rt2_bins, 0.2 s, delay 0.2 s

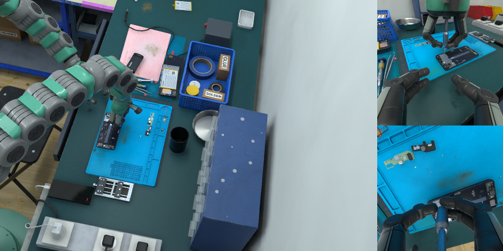R 673 166 39, -1 -1 -100, -70 -72 1, 5, tips 0 -13 129, 12 7 131, -12 12 131. L 611 279 51, 47 -72 -51, -84 -54 0, 40, tips 0 29 145, 12 -28 146, -12 -28 147. Camera 455 -762 1531, 26 48 -84, 95 -29 13

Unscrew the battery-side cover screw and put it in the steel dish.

0 127 128 129 128 128 188 255 128 128 128 128 128 128 128 128 128 128 128 128 128 128 128 174 128 128 128 128 128 128 128 128 128
